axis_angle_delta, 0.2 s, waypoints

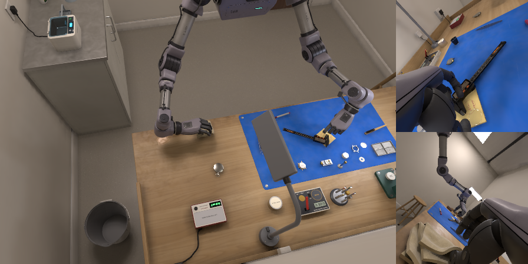R 490 -286 50, 16 66 -73, -2 74 67, 29, tips 15 25 124, 22 69 125, 5 69 126, -13 69 122, -33 70 110. L 615 331 40, 1 -1 -100, -58 82 -2, 23, tips 15 -20 108, 23 -72 109, 5 -44 74, -11 -40 66, -27 -38 59. Base. Camera 1087 -490 1178, -46 13 -88, 23 97 2

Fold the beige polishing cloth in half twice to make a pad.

right position: 0.0 -0.1 0.0; thumb: 0.0 0.1 0.0; index: 0.0 0.0 0.0; middle: 0.0 -0.1 0.0; ring: 0.0 -0.2 0.0; little: 0.0 -0.2 0.0
left position: 0.0 0.0 0.0; gripper: 2.2; thumb: 0.0 0.0 0.0; index: 0.0 0.0 0.0; middle: 0.0 0.0 0.0; ring: 0.0 0.0 0.0; little: 0.0 0.0 -0.1
base: 0.0 0.0 0.0
